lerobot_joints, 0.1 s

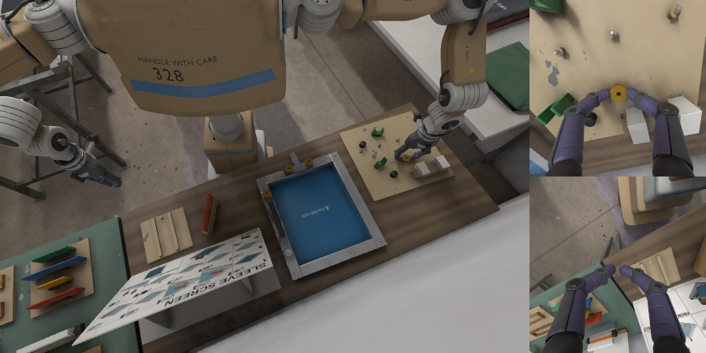R joints 93 55 -98 138 -85 -4 94, 260 -310 161, 0 0 -100, 20 98 0, 4, tips 0 -11 146, 0 10 146. L joints 59 94 -105 90 -43 2 -2, 161 616 24, 0 0 -100, -3 100 0, 21, tips 0 20 146, 0 -17 146. Torso joints 631. Base. Camera 570 178 836, -41 -5 -91, 3 100 -7
{"right_j1.pos": 92.5, "right_j2.pos": 55.3, "right_j3.pos": -98.3, "right_j4.pos": 138.0, "right_j5.pos": -84.8, "right_j6.pos": -4.0, "right_j7.pos": 94.3, "right_grip.pos": 4, "right_thumb_x.pos": 0.0, "right_thumb_y.pos": -10.9, "right_thumb_z.pos": 146.4, "right_index_x.pos": 0.0, "right_index_y.pos": 10.1, "right_index_z.pos": 146.3, "left_j1.pos": 58.5, "left_j2.pos": 93.8, "left_j3.pos": -104.8, "left_j4.pos": 90.0, "left_j5.pos": -43.4, "left_j6.pos": 2.0, "left_j7.pos": -1.7, "left_grip.pos": 16, "left_thumb_x.pos": 0.0, "left_thumb_y.pos": 20.2, "left_thumb_z.pos": 145.8, "left_index_x.pos": 0.0, "left_index_y.pos": -16.9, "left_index_z.pos": 146.5, "t1.pos": 630.6, "forward.pos": 0.0, "left.pos": 0.0, "turn_left.pos": 0.0}

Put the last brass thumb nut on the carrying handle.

{"right_j1.pos": 92.5, "right_j2.pos": 55.3, "right_j3.pos": -98.3, "right_j4.pos": 138.1, "right_j5.pos": -84.8, "right_j6.pos": -4.0, "right_j7.pos": 94.2, "right_grip.pos": 4, "right_thumb_x.pos": 0.0, "right_thumb_y.pos": -10.9, "right_thumb_z.pos": 146.4, "right_index_x.pos": 0.0, "right_index_y.pos": 10.5, "right_index_z.pos": 146.5, "left_j1.pos": 59.8, "left_j2.pos": 96.1, "left_j3.pos": -102.3, "left_j4.pos": 92.2, "left_j5.pos": -47.2, "left_j6.pos": 1.6, "left_j7.pos": -2.1, "left_grip.pos": 4, "left_thumb_x.pos": 0.0, "left_thumb_y.pos": 10.2, "left_thumb_z.pos": 142.0, "left_index_x.pos": 0.0, "left_index_y.pos": -1.0, "left_index_z.pos": 139.7, "t1.pos": 630.7, "forward.pos": 0.1, "left.pos": -0.1, "turn_left.pos": 0.0}
